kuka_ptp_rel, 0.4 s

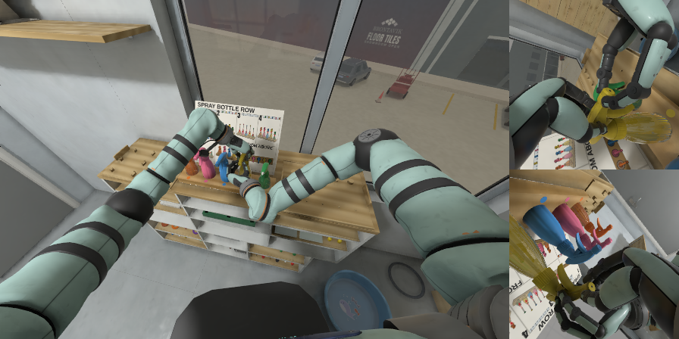R joints 84 31 -109 108 4 -91 58, 519 -4 204, 97 -23 -3, 22 97 -8, 8, tips 12 30 103, 20 49 105, 5 51 105. L joints 61 14 -29 65 97 -92 -45, 562 -18 194, 33 -9 -94, 27 96 0, 9, tips 9 -27 104, 17 -48 105, 1 -49 105. Torso joints 342. Base. Head -6 45. Camera 95 -8 632, 68 -7 -73, -10 -99 0

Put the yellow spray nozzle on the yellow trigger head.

R: PTP_REL {A1 -0.63, A2 -0.13, A3 0.59, A4 1.27, A5 0.55, A6 -1.61, A7 -0.54}
R: GRIP(0.0)
R: SET_thumb({thumb_x 1.7, thumb_y -0.2, thumb_z 0.9})
R: SET_index({index_x -0.4, index_y -1.6, index_z -0.3})
L: PTP_REL {A1 0.63, A2 -0.41, A3 0.17, A4 -1.50, A5 -0.03, A6 0.23, A7 -0.86}
L: GRIP(0.0)
L: SET_thumb({thumb_x -6.0, thumb_y 36.0, thumb_z 20.0})
L: SET_index({index_x 0.2, index_y -25.3, index_z 14.1})
L: SET_middle({middle_x -3.7, middle_y -15.4, middle_z 8.2})
